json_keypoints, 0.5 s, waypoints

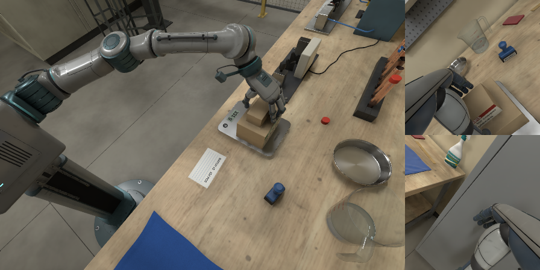R 423 -538 196, 0 0 -100, 100 0 0, 93, tips 15 -10 122, 21 103 119, 4 105 123, -13 105 119, -28 101 98. L 688 488 125, 0 1 -100, -98 19 0, 81, tips 15 1 122, 21 -95 121, 3 -95 123, -13 -95 120, -28 -92 103. Camera 757 86 621, -33 43 -84, 88 46 -11
{"right": {"points": [423.1, -537.8, 315.5, 366.6, -537.7, 195.5, 479.7, -537.7, 195.5], "thumb": [14.8, -9.7, 122.0], "index": [21.3, 103.4, 119.1], "middle": [3.9, 104.9, 122.9], "ring": [-12.6, 105.4, 119.5], "little": [-28.4, 101.5, 98.4]}, "left": {"points": [688.0, 487.0, 245.3, 638.3, 497.5, 125.3, 737.8, 477.8, 125.3], "thumb": [14.9, 1.2, 122.0], "index": [21.2, -95.4, 121.5], "middle": [3.5, -95.2, 122.9], "ring": [-12.8, -94.8, 119.8], "little": [-27.7, -91.9, 103.2]}}

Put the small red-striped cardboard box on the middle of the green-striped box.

{"right": {"points": [423.0, -537.7, 315.6, 366.5, -537.7, 195.6, 479.6, -537.7, 195.6]}, "left": {"points": [681.8, 484.7, 288.6, 632.6, 495.1, 168.6, 731.2, 475.6, 168.6], "thumb": [14.9, 0.2, 122.0], "index": [21.1, -95.6, 121.5], "middle": [3.5, -96.0, 123.2], "ring": [-12.7, -95.6, 119.9], "little": [-27.8, -93.6, 102.4]}}
